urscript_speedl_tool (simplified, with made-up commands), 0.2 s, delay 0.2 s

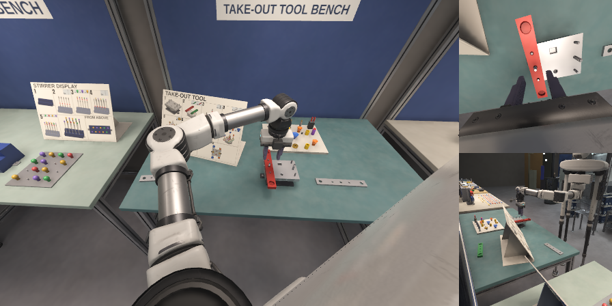R 170 497 490, 0 100 0, 100 0 -5, 43. Base. Camera 629, 0 70 72, 100 0 0

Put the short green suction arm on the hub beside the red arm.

speedl(in_tool([0.000, 0.001, -0.008, 0.00, 0.00, 0.00]), a=5)
rq_move(156)
set_base([0.000, 0.000, 0.00])
